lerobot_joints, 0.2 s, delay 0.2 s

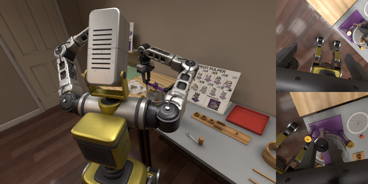R joints 103 15 -81 83 -79 103 -167, 449 -27 266, 0 0 -100, 84 -55 0, 28. L joints 131 33 -87 86 -54 116 -117, 376 150 437, 0 0 -100, 0 -100 0, 110. Torso joints 364. Base. Camera -339 -269 704, 78 31 -54, 31 -95 -10
{"right_j1.pos": 102.8, "right_j2.pos": 15.4, "right_j3.pos": -81.3, "right_j4.pos": 83.0, "right_j5.pos": -79.0, "right_j6.pos": 103.4, "right_j7.pos": -166.9, "right_grip.pos": 25, "left_j1.pos": 131.5, "left_j2.pos": 33.2, "left_j3.pos": -87.1, "left_j4.pos": 86.4, "left_j5.pos": -54.1, "left_j6.pos": 115.7, "left_j7.pos": -117.3, "left_grip.pos": 100, "t1.pos": 363.5, "forward.pos": 0.0, "left.pos": 0.0, "turn_left.pos": 0.0}

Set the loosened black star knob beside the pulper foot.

{"right_j1.pos": 103.1, "right_j2.pos": 15.4, "right_j3.pos": -81.8, "right_j4.pos": 83.0, "right_j5.pos": -78.6, "right_j6.pos": 103.0, "right_j7.pos": -156.6, "right_grip.pos": 39, "left_j1.pos": 131.5, "left_j2.pos": 33.2, "left_j3.pos": -87.1, "left_j4.pos": 86.4, "left_j5.pos": -54.1, "left_j6.pos": 115.7, "left_j7.pos": -117.3, "left_grip.pos": 100, "t1.pos": 363.5, "forward.pos": 0.0, "left.pos": 0.0, "turn_left.pos": 0.0}
